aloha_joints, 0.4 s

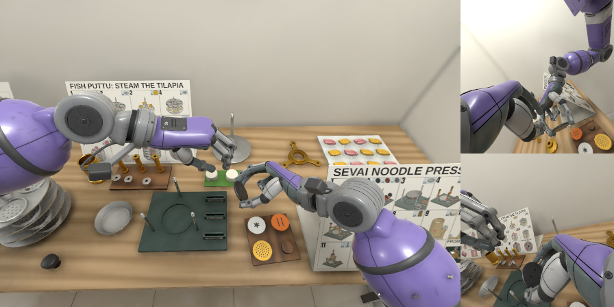R joints 8 32 -18 131 47 -55 54, 352 -30 213, -7 82 -57, 100 3 -8, 49, tips 15 12 124, 23 76 125, 6 75 125, -10 42 59. L joints 68 58 -64 125 99 -39 -29, 355 26 302, 8 -41 -91, -16 89 -42, 14, tips 15 -34 123, 23 -62 124, 6 -63 124, -10 -40 64. Torso joints 526. Base. Head 0 48. Camera 99 0 620, 67 0 -74, 0 -100 0
[1.180, 1.015, -1.126, 2.187, 1.734, -0.677, -0.501, 0.15, 0.015, -0.034, 0.123, 0.023, -0.062, 0.124, 0.006, -0.063, 0.124, -0.010, -0.040, 0.064, 0.132, 0.559, -0.310, 2.288, 0.829, -0.965, 0.950, 0.51, 0.015, 0.012, 0.124, 0.023, 0.076, 0.125, 0.006, 0.075, 0.125, -0.010, 0.042, 0.059, 0.526, 0.000, 0.000, 0.000, -0.001, 0.838]

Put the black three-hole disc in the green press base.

[1.180, 1.015, -1.126, 2.187, 1.734, -0.677, -0.501, 0.24, 0.015, -0.028, 0.125, 0.023, -0.066, 0.126, 0.006, -0.067, 0.125, -0.010, -0.040, 0.066, 0.224, 0.571, -0.347, 2.165, 1.163, -0.824, 0.726, 0.36, 0.015, 0.018, 0.124, 0.023, 0.072, 0.125, 0.006, 0.073, 0.125, -0.010, 0.042, 0.059, 0.526, 0.000, 0.000, 0.000, -0.001, 0.837]
